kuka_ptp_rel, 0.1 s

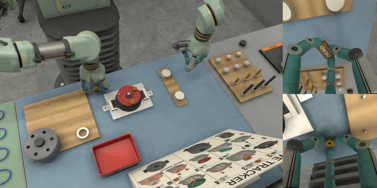R joints 99 18 -106 118 -114 88 31, 390 -32 16, 0 0 -100, -76 -65 0, 27, tips 0 -21 146, 18 11 146, -18 11 147. L joints 100 63 -95 108 -122 112 -151, 454 356 80, 0 0 -100, -94 -35 -1, 26, tips 0 7 146, 26 -12 148, -26 -11 148. Torso joints 253. Base. Camera 845 -93 721, -44 27 -86, 40 91 8

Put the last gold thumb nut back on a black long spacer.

R: PTP_REL {A1 -0.06, A2 0.06, A3 -0.04, A4 0.12, A5 -0.08, A6 -0.03, A7 0.09}
R: GRIP(26.3)
L: PTP_REL {A1 -0.01, A2 -0.04, A3 -0.01, A4 -0.07, A5 0.01, A6 -0.01, A7 -0.03}
L: GRIP(11.4)
